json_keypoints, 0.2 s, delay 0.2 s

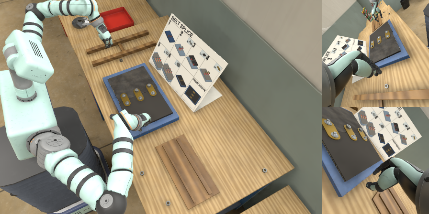R 459 -211 938, 1 0 -100, 94 33 1, 16, tips 13 19 104, 13 60 105, 5 36 62. L 470 270 1004, -1 1 -100, -42 91 1, 0, tips 11 -47 100, 16 -33 102, 4 -37 103. Base. Camera 290 -717 1887, 25 50 -83, 90 -44 0
{"right": {"points": [458.3, -211.5, 1058.2, 442.2, -217.4, 938.0, 476.4, -205.4, 938.3], "thumb": [12.7, 19.2, 104.3], "index": [12.6, 59.7, 105.4], "middle": [5.1, 36.4, 62.5]}, "left": {"points": [471.8, 269.4, 1123.9, 466.3, 279.2, 1004.0, 474.7, 261.1, 1003.8], "thumb": [11.4, -46.6, 99.7], "index": [16.2, -33.0, 101.5], "middle": [3.6, -36.7, 102.6]}, "base": [0.0, 0.0, 0.000]}

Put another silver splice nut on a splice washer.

{"right": {"points": [417.0, -290.0, 1056.6, 400.6, -298.7, 936.7, 431.9, -280.8, 936.5], "thumb": [12.9, 19.3, 104.5], "index": [12.5, 59.5, 105.3], "middle": [5.1, 36.6, 62.7]}, "left": {"points": [471.5, 269.2, 1124.1, 465.9, 279.0, 1004.2, 474.4, 260.9, 1004.0], "thumb": [14.7, -49.9, 98.2], "index": [16.3, -30.9, 100.5], "middle": [3.6, -36.6, 101.9]}}
